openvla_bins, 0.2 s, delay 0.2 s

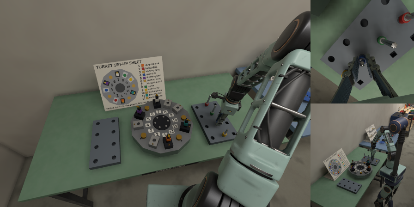R 369 101 824, 0 65 76, 32 -72 62, 21. Base. Camera 724, 0 -65 -76

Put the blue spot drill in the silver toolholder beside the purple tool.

117 112 108 128 128 128 18 128 128 128
